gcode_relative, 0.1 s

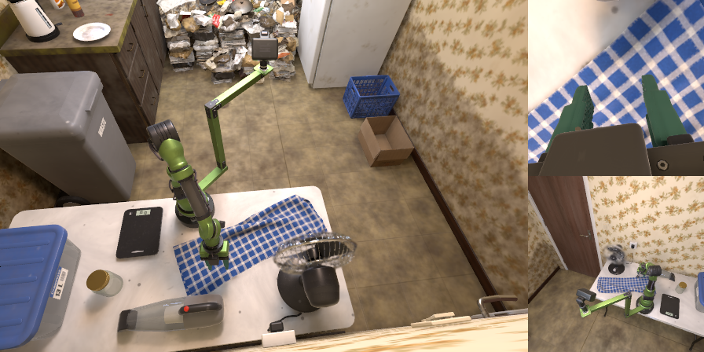R 276 -122 845, 20 -18 -96, -77 -64 -3, 50. Camera 534 -223 1819, -32 44 -84, 78 62 3

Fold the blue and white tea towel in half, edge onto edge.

G91 G1 X-7.8 Y-23.4 Z-6.5 A-1.4 B-0.7 C1.5 S35.8
